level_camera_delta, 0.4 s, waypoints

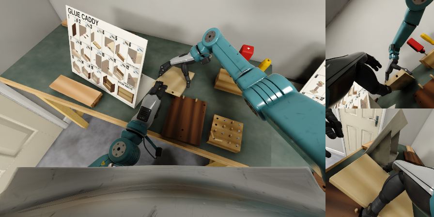R 49 505 410, -19 89 -41, -90 0 43, 96, tips 15 -21 118, 21 113 120, 4 113 121. L -6 429 275, 32 56 76, -22 83 -52, 62, tips 15 -8 125, 21 -85 126, 4 -85 125. Base. Head 0 62. Camera 1384, 0 88 47, 100 0 0

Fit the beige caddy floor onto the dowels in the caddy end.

R493496479498494501500t501521506i500483505m501493502 L516527537500499500501t500500500i500500500m500501500 B500500500
